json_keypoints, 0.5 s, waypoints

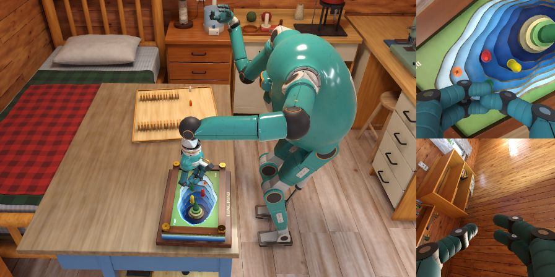R 380 -383 1188, 40 73 56, -88 12 47, 20, tips 0 -20 145, 12 18 147, -12 18 147. L 448 525 905, 0 0 -100, 62 79 0, 0, tips 0 2 125, 12 -1 128, -12 -2 128. Base. Camera 375 1360 1765, 2 -78 -62, -100 -3 0
{"right": {"points": [332.0, -470.4, 1121.1, 397.4, -385.3, 1178.4, 362.0, -380.4, 1197.4], "thumb": [0.0, -19.5, 145.0], "index": [11.5, 18.1, 146.6], "middle": [-11.5, 17.9, 146.6]}, "left": {"points": [448.4, 525.3, 1024.6, 454.5, 533.0, 904.6, 442.1, 517.3, 904.6], "thumb": [0.0, 2.3, 125.1], "index": [11.5, -1.5, 128.3], "middle": [-11.5, -1.9, 128.2]}, "base": [0.0, 0.0, 0.000]}

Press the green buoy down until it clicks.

{"right": {"points": [333.2, -469.2, 1121.0, 398.8, -384.1, 1178.2, 363.2, -379.2, 1197.2], "index": [11.5, 18.2, 146.5], "middle": [-11.5, 18.4, 146.5]}, "left": {"points": [448.3, 525.6, 1020.1, 453.9, 533.2, 900.0, 441.5, 517.5, 900.1], "thumb": [0.0, -4.7, 120.3], "index": [11.5, 5.3, 123.8], "middle": [-11.5, 5.1, 123.9]}}
